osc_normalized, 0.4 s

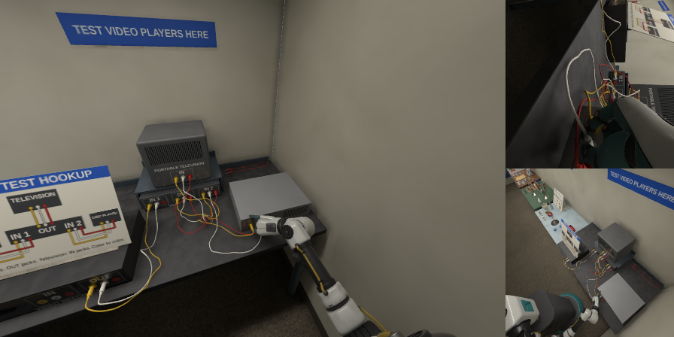R 525 -255 46, 71 -11 -69, 21 98 7, 0, tips 14 45 122, 23 63 126, 5 40 64, -10 38 59, -36 95 107. Base. Head -21 32. Camera 87 -37 688, 77 -31 -56, -37 -93 1

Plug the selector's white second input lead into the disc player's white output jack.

[0.016, 0.002, 0.002, 0.000, 0.000, 0.000, 1.00, 0.000, 0.000, 0.000, 0.000, 0.000, 0.000, 0.000, 0.000, 0.000, 0.000, 0.000, 0.000, 0.000, 0.000, 0.000, 0.000, 0.000, 0.000, 0.000, 0.000]
